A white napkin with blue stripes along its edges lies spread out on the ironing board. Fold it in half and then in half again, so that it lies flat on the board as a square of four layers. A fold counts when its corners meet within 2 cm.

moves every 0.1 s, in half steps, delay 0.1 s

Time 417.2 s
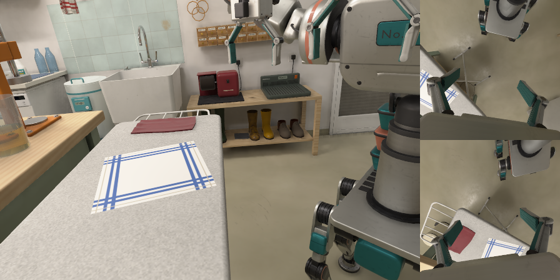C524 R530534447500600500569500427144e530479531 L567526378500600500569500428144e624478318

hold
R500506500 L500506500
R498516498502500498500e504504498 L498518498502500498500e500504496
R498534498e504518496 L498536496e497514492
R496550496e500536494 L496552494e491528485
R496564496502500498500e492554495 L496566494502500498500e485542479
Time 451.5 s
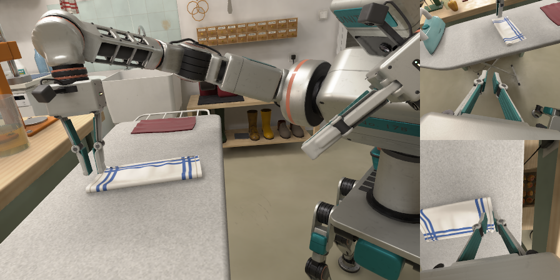C524 R431568377502599486401500489017e486528444 L537550341427568506535529589017e638526274

hold
hold
R504500502504500502505
R506506502510500501500
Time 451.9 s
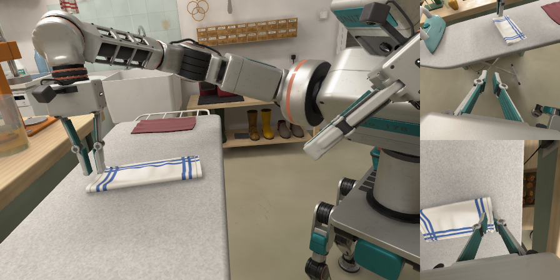C524 R431568377502599486401500489017e486528444 L538550341428569506535529589017e638526274

R510514501518500503500
R510520501520500503500
R508518501
R504516502508500501500
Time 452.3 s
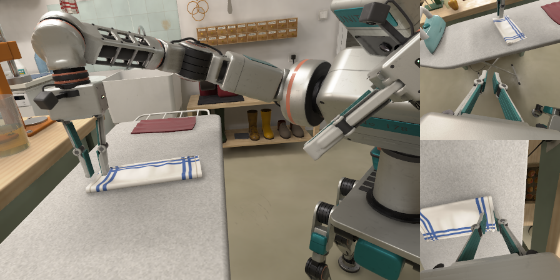C524 R432570377501600494401500489022e487527441 L538550341428569506535529589017e638526275

hold
hold
hold
hold
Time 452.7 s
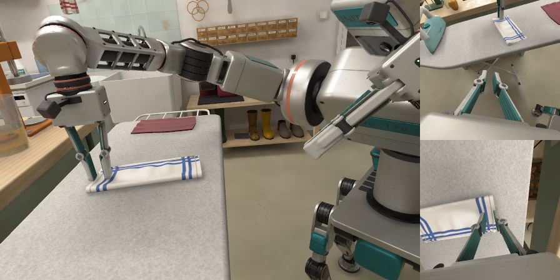C524 R433572377500600498401500489022e487527440 L538550341428569506535529589017e638526275

R500502500
R498508498
R498514498
R498516498
R500516498
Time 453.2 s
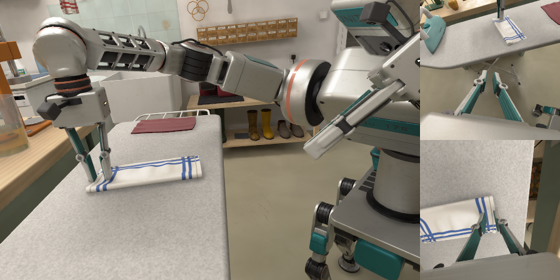C524 R433573377500600498401500489022e487528440 L538550341428569506535529589017e638526275

R500516498
R500514498
R498512498
hold
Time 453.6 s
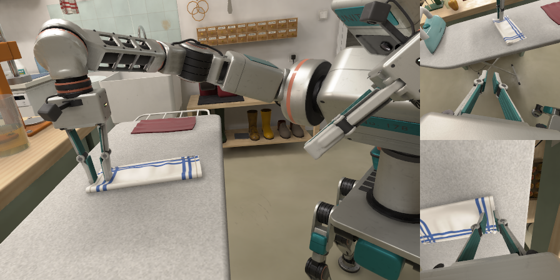C524 R433573377500600498401500489021e487528440 L538550341428569506535529589017e638526275

hold
R498510498
hold
hold
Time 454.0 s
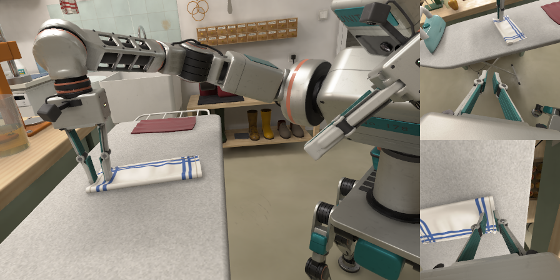C524 R433573377500600498401500489021e487528440 L538550341428569506535529589017e638526274

hold
R500510500
R502510500500500500497
R504508500
R504508500500500500492
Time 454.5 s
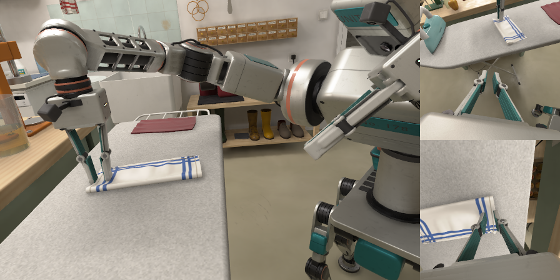C524 R433573377500600498401500489018e487528440 L538550341428569506535529589017e638526274

R504508500
R504508500500500500497
R504510500
R504510500500500500497
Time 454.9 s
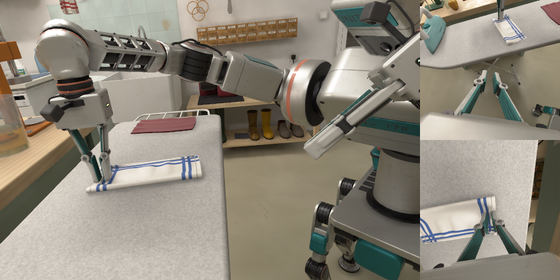C524 R434574377500600498401500489010e487528441 L538550341428569506535529589017e638526275

R504510500
R504510500500500500497
R504510500
R504510500
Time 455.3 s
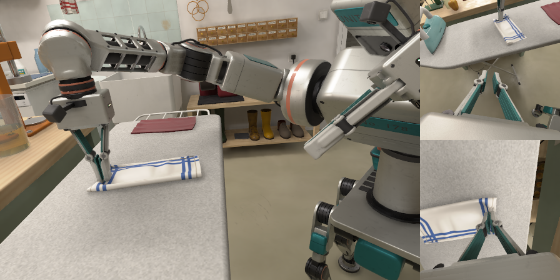C524 R435574377500600498401500489001e486528442 L538550341428569506535529589017e638526275

hold
hold
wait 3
R504504500
R506496500
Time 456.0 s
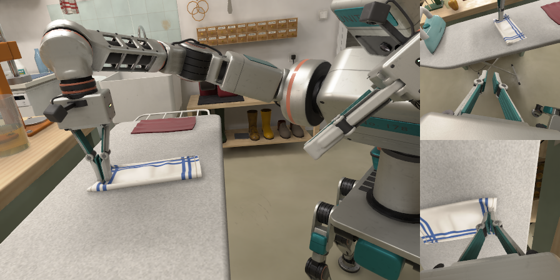C524 R435574377500600498401500489001e486528443 L538550341428569506535529589017e638526275

R508482499500500500500
R508464501502500502500
R508452501
R508450501502500502500
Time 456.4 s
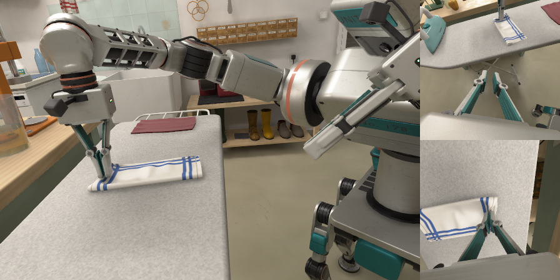C524 R436570377499600499401499489001e487526443 L538550341428569505535529589017e638526275

R506464500502500502500e509486491
R504474500e503496492
hold
hold
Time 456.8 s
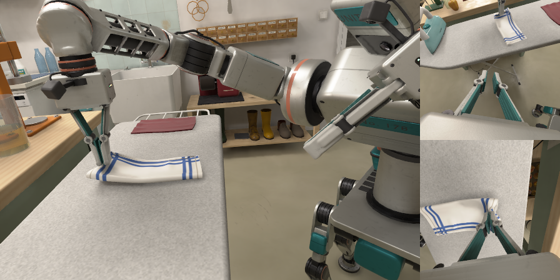C524 R437563377498600499401498489001e489523441 L538550341427569505535529589017e638525275

hold
hold
hold
hold
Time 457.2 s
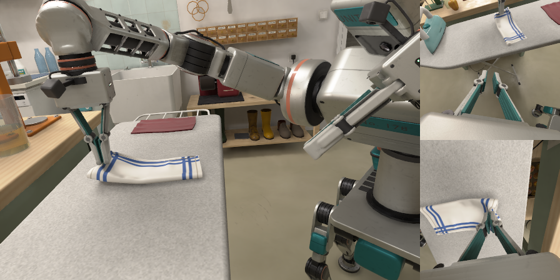C524 R437563377498600500401498489001e489523440 L538550341428569505535529589017e638526275

R500502500
hold
R498506500
R494514500498500498500
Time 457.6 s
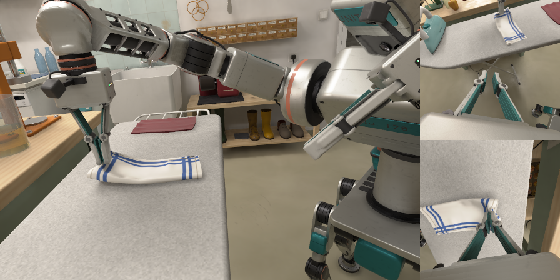C524 R438563377498600500401498489001e489523440 L538550341428569506535529589017e638526275

R488526499
R484536499498500496500
R488540499
R492536501
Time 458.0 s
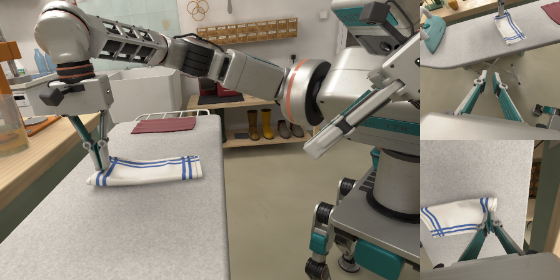C524 R436568377500600499401500489001e488525440 L538550341428569506535529589017e638526275

R496530500
R498520500
hold
hold
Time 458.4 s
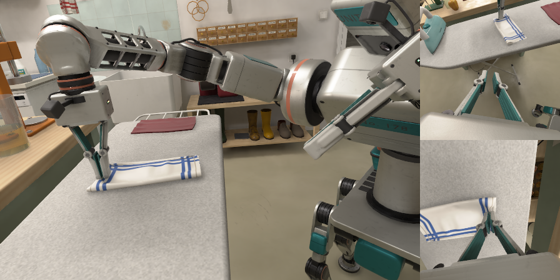C524 R435572377500600498401500489001e487527441 L538550341428569506535529589017e638526275

R500502500
hold
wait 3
R500506498
R502510498498500500500
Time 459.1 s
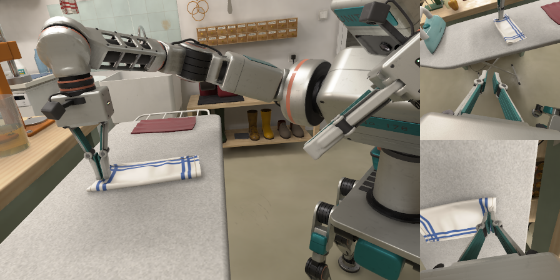C524 R435573377500600498401500489001e486528442 L538550341428569506535529589017e638526275

R502514498
R500514500
R500512500
R498510500
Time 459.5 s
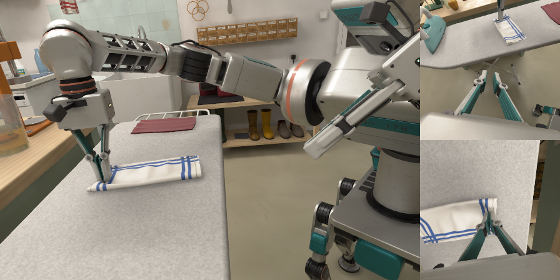C524 R435574377500600497401500489001e486528443 L538550341428569506535529589017e638526275

hold
R496508498502500498506
R494504498
R492502499500500500508
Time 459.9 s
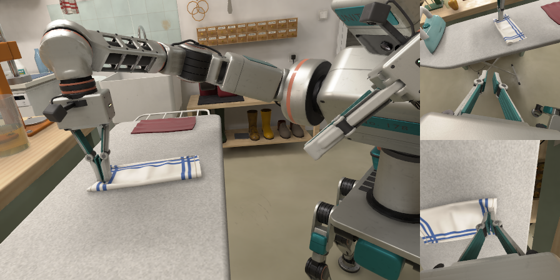C524 R435574377500600498401500489001e486529442 L538550341428569506535529589017e638526275

R490502499
R490504499500500500506
R490504499500500500500
R492506499500500500506
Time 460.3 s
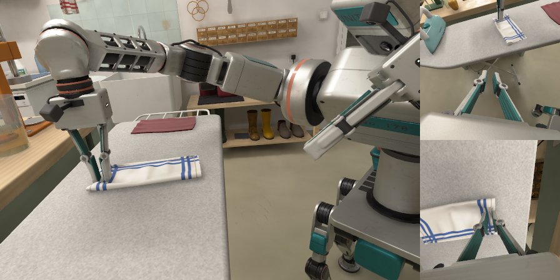C524 R434574377500600498401500489014e486528440 L538550341428569506535529589017e638526275

R492506499
R492506499500500500505
hold
hold
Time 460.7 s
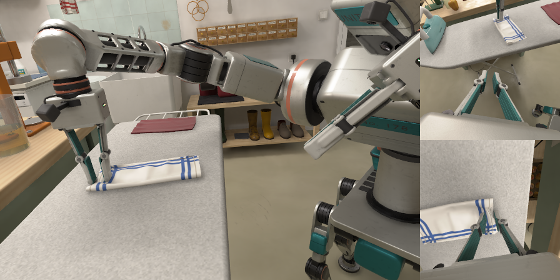C524 R433573377501600498401500489024e487528439 L538550341428569506535529589017e638526275

R498506500
hold
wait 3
R498494500e498508500
R498484500500500502514e494522496
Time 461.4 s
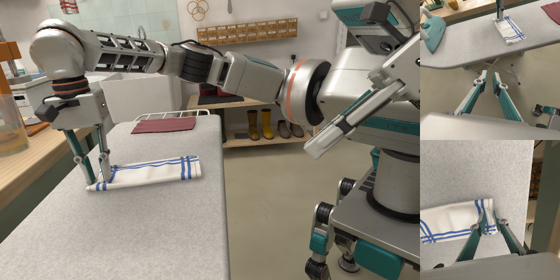C524 R432573377501600498401500489024e487528438 L538550341428569506535529589017e638526275

R504476502498500500500e490528501
R514472505496500500500e491518521
R517480509496500500500e492508525
R510494505
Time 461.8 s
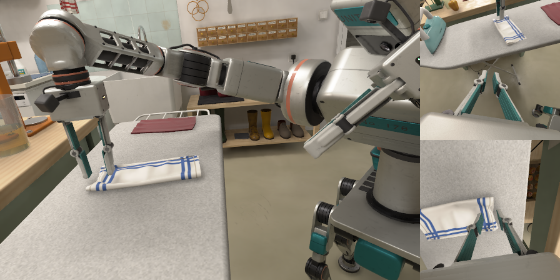C524 R434569377500600496401500489038e486532439 L538549341427569505535530589017e638525275

hold
hold
hold
R500502500
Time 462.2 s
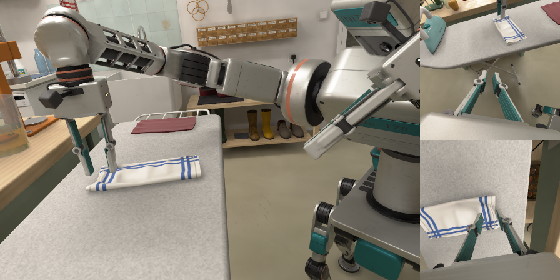C524 R434568378500600496401499489038e485532441 L538550341427569505535529589017e638526275

hold
hold
hold
hold
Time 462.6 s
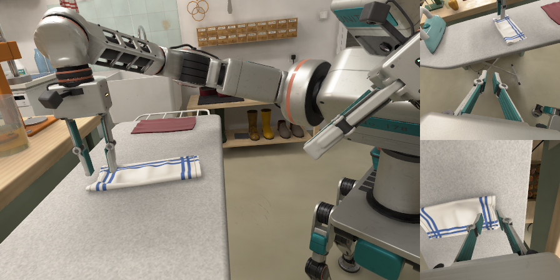C524 R434569378500600496401500489038e485532441 L538550341428569506535529589017e638526275

hold
hold
R500502500500500500494
R502504500
R506508502502502500500
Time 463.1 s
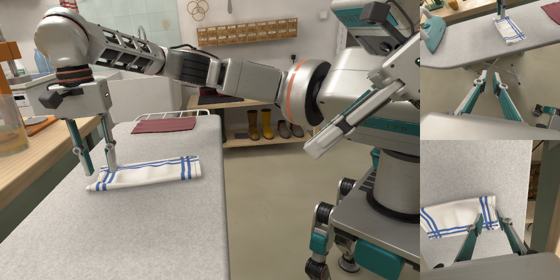C524 R434569378500600496401499489035e485532441 L538550341428569506535529589017e638526275

R508514503504502500500
R508516503506502500500
R504516502504500500500
R502514500
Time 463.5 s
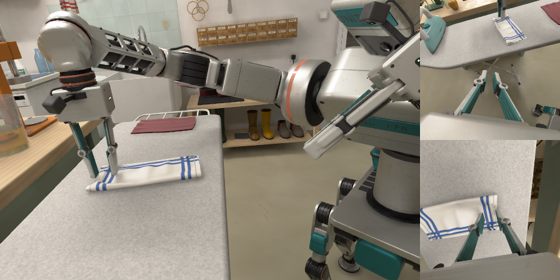C524 R436571378500600498401500490032e485533442 L538550341428569506535529589017e638526275

hold
hold
hold
R500502500
R500508500
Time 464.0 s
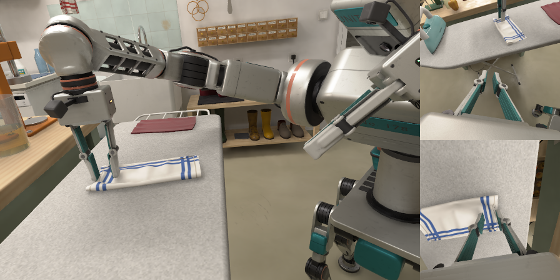C524 R436572378500600499401500489032e484533442 L538550341428569506535529589017e638526275

R500516498
R500520498
R500520498
R500520498502498500500
